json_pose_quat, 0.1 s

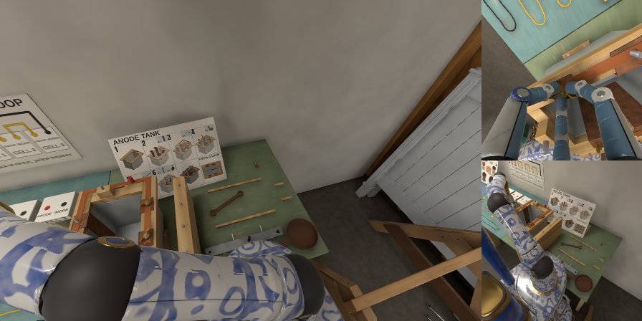R 297 529 227, 0 0 -100, 49 -87 0, 12, tips 0 -12 146, 11 8 146, -15 8 147. Base. Camera 15 130 772, 64 -19 -74, -29 -96 0
{"arm": {"position": [0.297, 0.529, 0.227], "rotation": [0.001, -0.968, -0.252, -0.001], "gripper": 0.012, "thumb": [0.000, -0.012, 0.146], "index": [0.011, 0.008, 0.146], "middle": [-0.015, 0.008, 0.147]}, "base": [0.000, 0.000, 0.000]}

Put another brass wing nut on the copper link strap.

{"arm": {"position": [0.298, 0.526, 0.227], "rotation": [0.000, -1.000, -0.001, -0.001], "gripper": 0.000, "thumb": [0.000, -0.006, 0.143], "index": [0.002, 0.011, 0.143], "middle": [-0.009, 0.008, 0.146]}}
